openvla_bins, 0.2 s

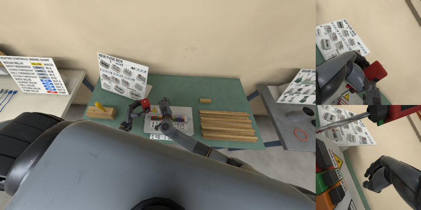R 56 -14 761, 28 -32 90, -39 -90 -20, 10, tips 17 33 124, 25 60 124, 6 60 125, -13 40 67. L -76 5 604, 89 -40 20, 45 79 -41, 36, tips 17 -17 123, 26 -69 125, 6 -70 125, -15 -70 121. Base. Head 17 63. Camera 1626, 0 -46 -89

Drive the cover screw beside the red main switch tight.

128 128 128 128 128 128 28 128 128 128 128 128 128 128 128 128 128 128 128 128 128 128 128 128 128 55 128 128 128 128 128 128 128 128 128 128 128 128 128 128 128 128 128
